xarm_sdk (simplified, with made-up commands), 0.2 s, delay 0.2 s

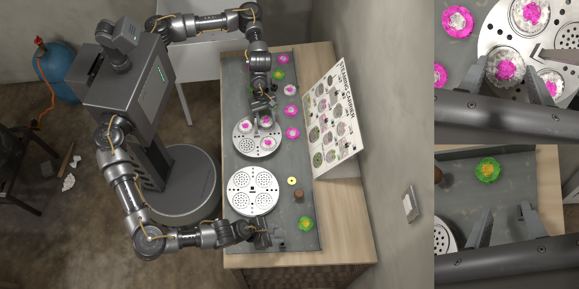R 679 -359 78, 61 30 -73, 44 -90 -1, 43. L 535 115 100, 18 -30 -93, -85 -52 0, 56. Camera 744 -729 1506, -24 43 -87, 96 26 -14
right.set_servo_cartesian([678.9, -359.2, 77.6, -179.6, -42.9, 25.8])
right.set_gripper_position(331)
left.set_servo_cartesian([535.2, 115.0, 100.0, 179.9, -20.9, -58.7])
left.set_gripper_position(432)

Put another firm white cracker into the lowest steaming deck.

right.set_servo_cartesian([687.4, -384.3, 63.5, -179.9, -44.9, 20.1])
left.set_servo_cartesian([535.2, 115.3, 100.1, 179.9, -20.8, -58.7])
left.set_gripper_position(394)
